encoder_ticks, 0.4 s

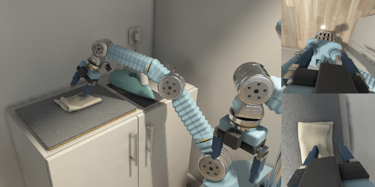R joints 73 14 19 44 -6 75 -70, 321 -767 874, 38 -36 -85, 6 -91 41, 68. L joints -62 19 -9 64 -10 113 51, 312 -20 957, 0 0 -100, 0 -100 0, 94. Torso joints 245. Camera 816 200 1428, -58 -66 -48, -75 66 0
2882,2209,2264,2553,1976,2896,1247,68,1337,2260,1945,2779,1938,3337,2627,94,245

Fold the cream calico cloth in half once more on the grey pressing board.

2806,2148,2248,2562,1876,2950,1367,80,1337,2261,1945,2779,1939,3337,2627,94,245
